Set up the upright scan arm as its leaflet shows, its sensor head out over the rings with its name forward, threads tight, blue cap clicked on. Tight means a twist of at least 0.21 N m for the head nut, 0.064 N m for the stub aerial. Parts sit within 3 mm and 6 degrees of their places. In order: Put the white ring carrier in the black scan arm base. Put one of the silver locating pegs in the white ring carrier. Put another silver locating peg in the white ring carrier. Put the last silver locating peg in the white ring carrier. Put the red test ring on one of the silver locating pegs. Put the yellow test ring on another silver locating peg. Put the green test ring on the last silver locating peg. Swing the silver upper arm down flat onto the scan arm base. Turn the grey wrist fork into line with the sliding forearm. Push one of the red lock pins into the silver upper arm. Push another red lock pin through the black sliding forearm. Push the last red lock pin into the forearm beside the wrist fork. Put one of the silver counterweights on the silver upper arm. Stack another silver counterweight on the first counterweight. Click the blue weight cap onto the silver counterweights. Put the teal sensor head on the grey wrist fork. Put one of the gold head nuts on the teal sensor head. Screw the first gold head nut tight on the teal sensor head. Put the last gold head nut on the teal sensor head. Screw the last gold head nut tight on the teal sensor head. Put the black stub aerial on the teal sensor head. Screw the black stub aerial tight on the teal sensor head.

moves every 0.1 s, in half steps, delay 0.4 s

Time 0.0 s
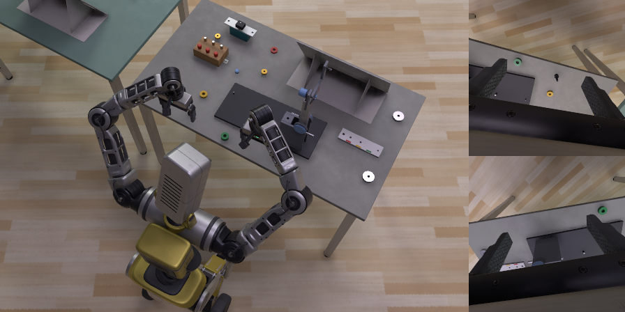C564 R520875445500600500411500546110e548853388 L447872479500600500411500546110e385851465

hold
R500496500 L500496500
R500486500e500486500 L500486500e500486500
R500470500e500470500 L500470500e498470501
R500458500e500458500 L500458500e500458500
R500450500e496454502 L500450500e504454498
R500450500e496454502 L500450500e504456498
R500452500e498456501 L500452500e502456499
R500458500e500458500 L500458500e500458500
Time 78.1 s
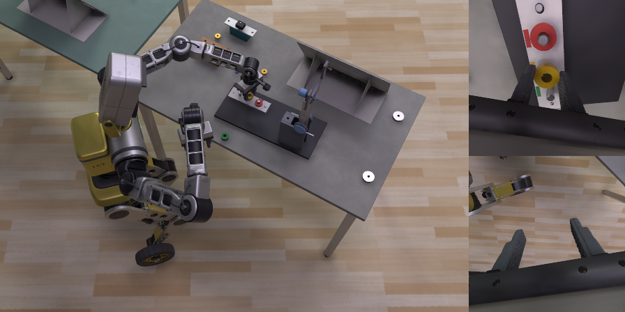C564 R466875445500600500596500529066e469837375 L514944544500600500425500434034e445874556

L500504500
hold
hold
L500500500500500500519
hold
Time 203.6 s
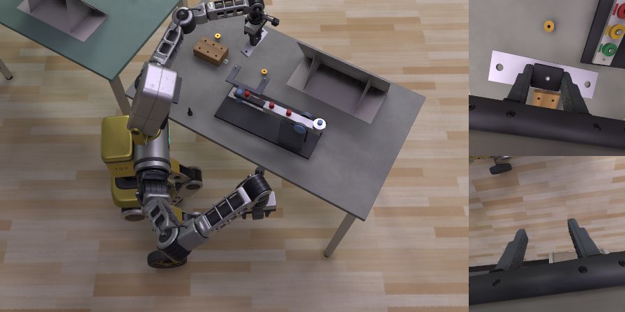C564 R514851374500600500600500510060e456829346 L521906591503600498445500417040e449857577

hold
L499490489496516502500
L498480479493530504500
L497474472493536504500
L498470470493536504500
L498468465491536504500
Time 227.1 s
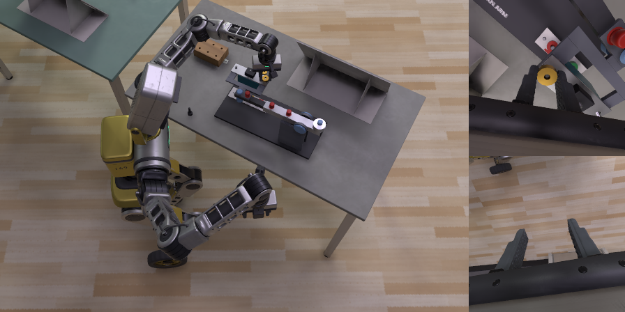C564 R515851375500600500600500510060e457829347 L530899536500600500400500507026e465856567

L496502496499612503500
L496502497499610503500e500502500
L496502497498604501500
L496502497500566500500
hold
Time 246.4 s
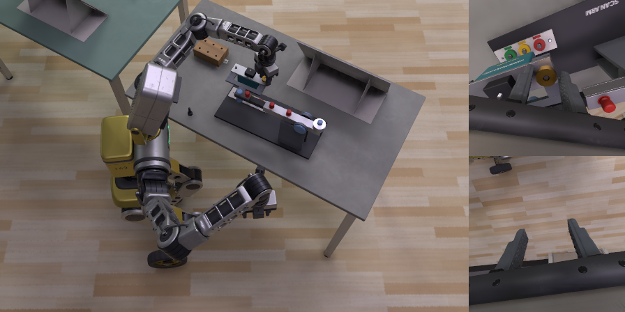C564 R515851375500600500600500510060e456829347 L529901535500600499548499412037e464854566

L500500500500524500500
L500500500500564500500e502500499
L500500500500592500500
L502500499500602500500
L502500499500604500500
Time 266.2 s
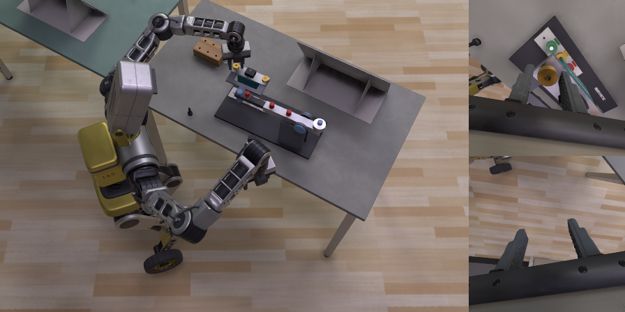C564 R515851400500600500593500535060e466829358 L500900551499600500597501525037e429851564

L500500500500476500500
hold
hold
L500500500500500500463
hold
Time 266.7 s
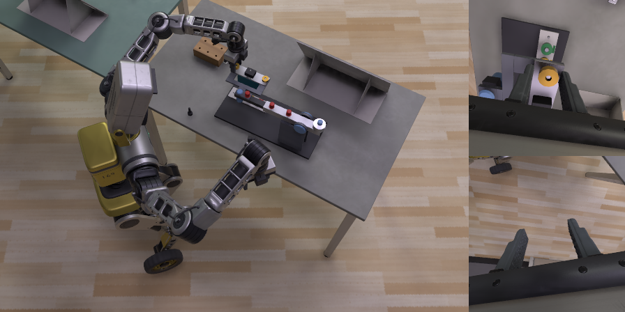C564 R515851400500600500593500535060e466828358 L500900551500600500550500587037e429849563

hold
hold
L499500498500508500500
L499500498500546500500
L501500497500588500500
L501500497500608500500
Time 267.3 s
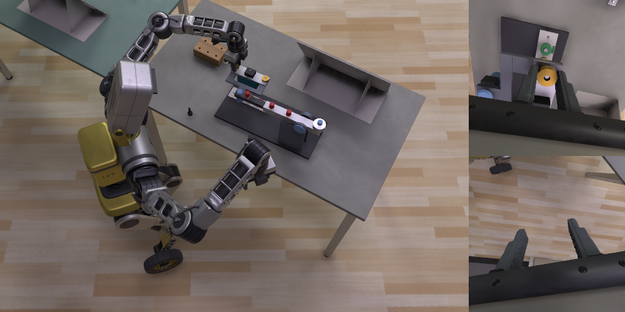C564 R515851400500600500593500535060e466829358 L500900551500600500549500587026e429849563

L501500497500612500500
L501500497500612500500
L501500497498612501500
L501500497498612501500
L501500497500612500500
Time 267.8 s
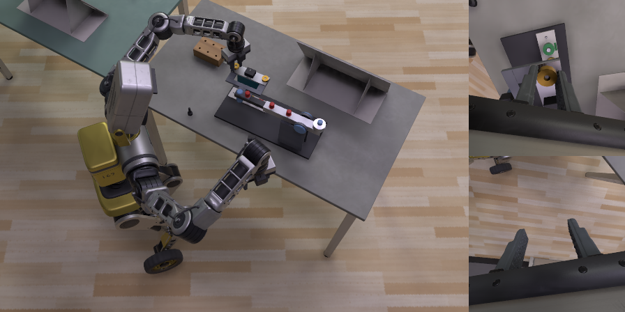C564 R515851400500600500593500535060e466829358 L500900551500600500586500551026e429850563

L499500498500612500500
L501500497498612501500e502504499
L501500497498614501500
L501500497500612500500
L501500497500612500500
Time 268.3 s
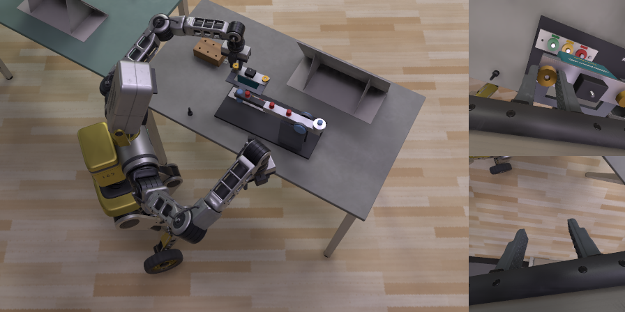C564 R515851400500600500593500535060e466829358 L500900551500600500588500453026e429853564

L501500497500612500500
L501500497498612501500
L500500496498612501500
L500500496500612500500e500500500
L500500496498612501500
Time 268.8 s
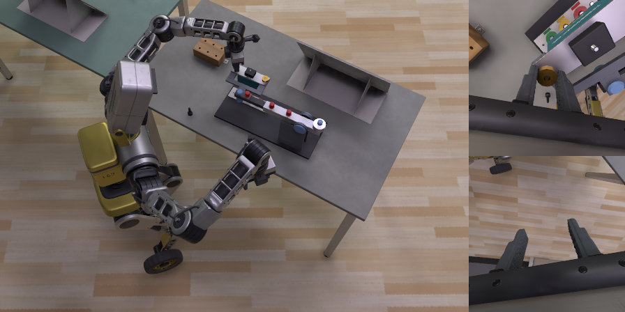C564 R515851400500600500593500535060e466829358 L500900552500600500505500400026e430854564

L500500496498612501500
L500500496498610501500
L500500496498610501500
L500500496498612501500
L500500496498612501500
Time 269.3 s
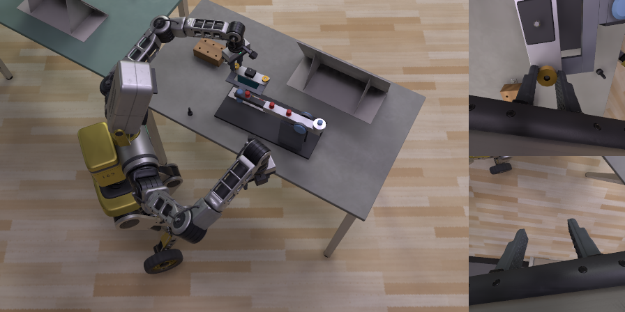C564 R515851400500600500593500535060e466829358 L500900552500600501417500444026e430856565

L500500496498612501500
L498500496498612501500
L498500496498612501500e500498500
L498500496498612501500
L500500496498604501500
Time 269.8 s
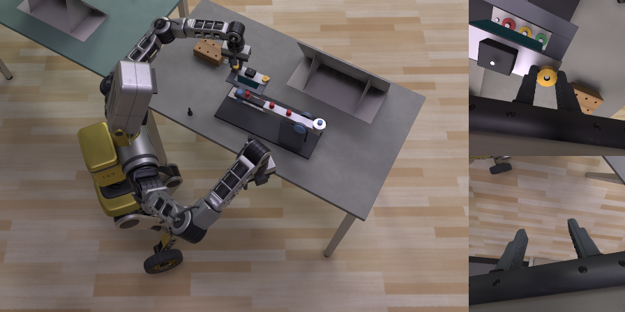C564 R515851400500600500593500535060e466829358 L500900552500600501409500541026e430858565

L500500496500566500500
L500500496500526500500
hold
hold
L499500498500500500515
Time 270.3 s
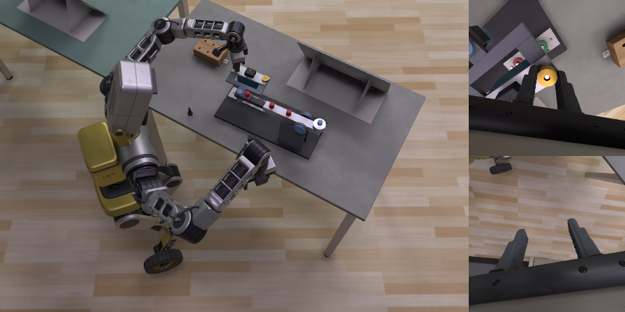C564 R515851400500600500594500535060e466829358 L500900552500600500486500599026e430858565

L499500498500500500511
L499500498
hold
L500502500501492502500
L500500500500454500500
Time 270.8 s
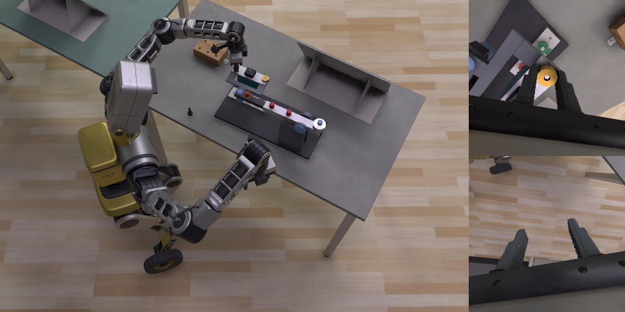C564 R515851400500600500593500535060e466829358 L500900551500600500497500600037e430858565

L500500500500414500500
L500500500500394500500
L500500500500390500500
L500500500500388500500
L500500500500388500500e497490499
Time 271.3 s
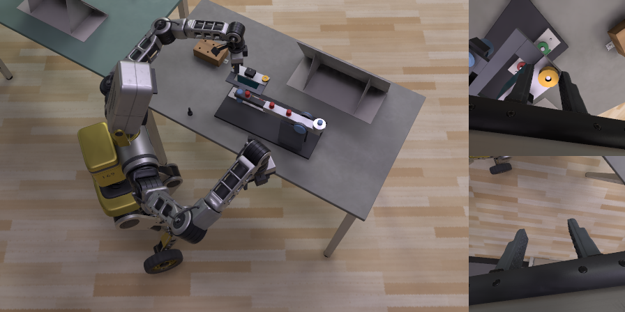C564 R515851400500600500594500535060e466829358 L500900551500600500484500599037e430858565

L500500500500390500500
L500500500500390500500
L500500500500390500500
L500500500500390500500
L500500500500390500500
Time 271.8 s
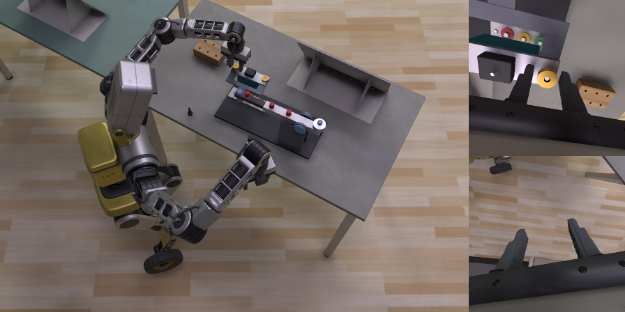C564 R515851400500600500593500535060e466829358 L500900551499600500408499539037e430857565

L500500500502388499500
L501500502502388499500e499490498
L500500500500390500500
L500498500500390500500
L500500500500390500500
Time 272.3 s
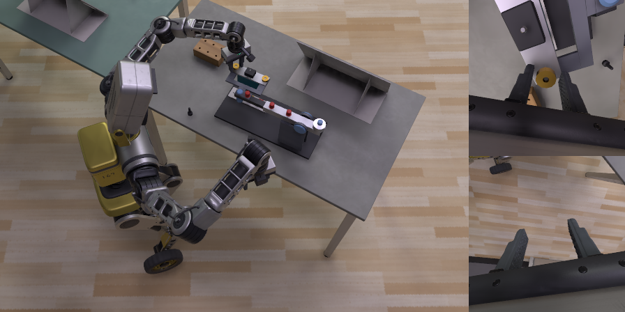C564 R515851400500600500593500535060e466829358 L500900551499600500419499442037e430856565

L500500500500390500500
L500500500500390500500
L500500500500388500500e499490498
L500500500500388500500
L500500500500390500500
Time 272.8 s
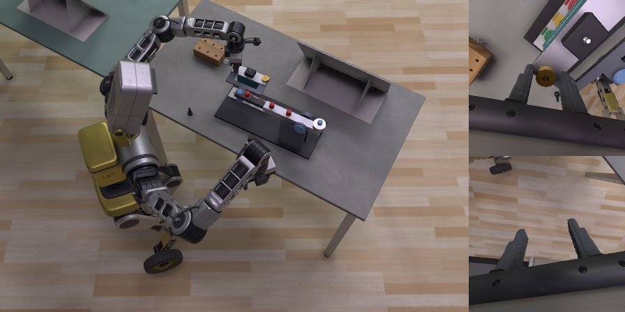C564 R515851400500600500594500535060e466829358 L500900551500600500507500400037e430855564

L500500500500390500500
L500500500501390502500
L500500500501390502500e502488495
L500500500500390500500
L500498500502390499500
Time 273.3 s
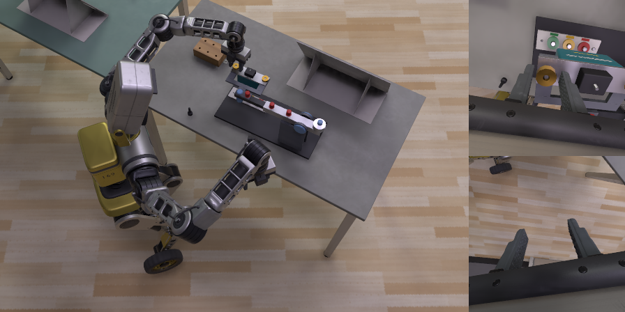C564 R515851400500600500593500535060e466829358 L500900551500600500589500455037e429853564

L500500500500390500500
L500500500500396500500
L500500500500434500500
L499500498500476500500
hold
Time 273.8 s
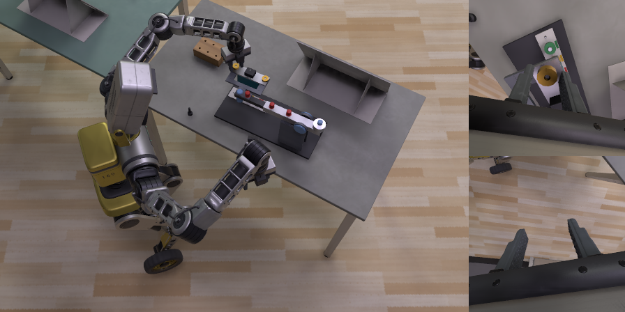C564 R515851400500600500593500535060e466829358 L500900551500600500585500552037e429851564

hold
L501500502500500500463
hold
hold
hold
L499500498500508500500
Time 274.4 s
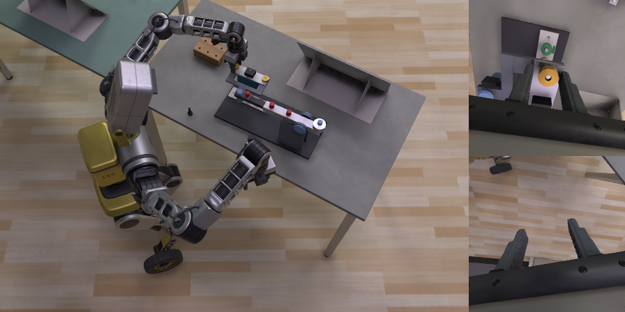C564 R515851400500600500593500535060e466829358 L500900551500600500550500587037e429850563

L499500498500546500500
L499502498500588500500
L499502498500608500500e503504501
L501502497498610501500
L502502499500610500500
